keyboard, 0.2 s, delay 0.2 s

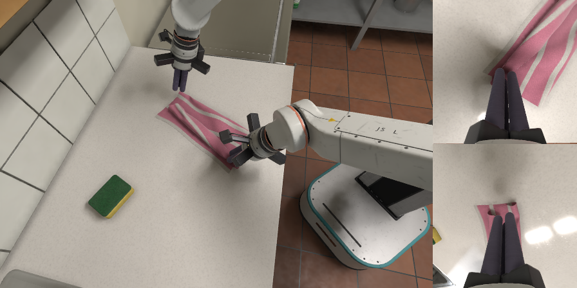R -137 558 521, -27 96 -5, 0 5 100, 8. L 23 603 299, -48 86 16, -12 -25 96, 9. Camera 621, -4 87 49, 100 4 0

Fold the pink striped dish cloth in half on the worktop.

R> a1 f14 s1 e1 x8 L> x9
